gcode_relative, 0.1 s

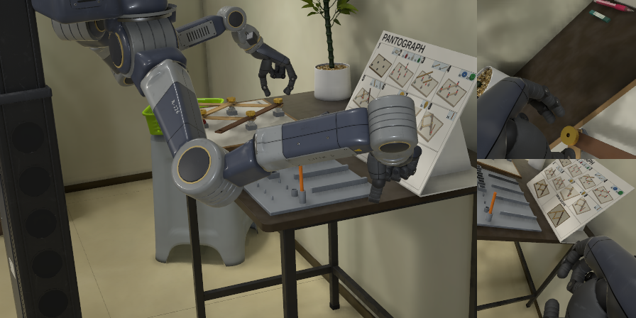R 359 -522 134, 6 30 -95, 70 67 26, 16, tips 18 25 107, 17 69 107, 6 43 74, -10 40 66, -22 39 60. L 637 335 86, 0 1 -100, -98 21 0, 40, tips 15 -19 124, 24 -74 125, 6 -74 125, -10 -40 66, -21 -39 59. Base. Camera -366 -1539 629, 40 86 -33, 90 -44 -6

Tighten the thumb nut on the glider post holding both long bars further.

T1 G91 G1 X0.0 Y0.0 Z0.0 A0.0 B0.0 C0.0 S16.2
T2 G91 G1 X0.0 Y0.0 Z0.0 A0.0 B0.0 C4.1 S39.5
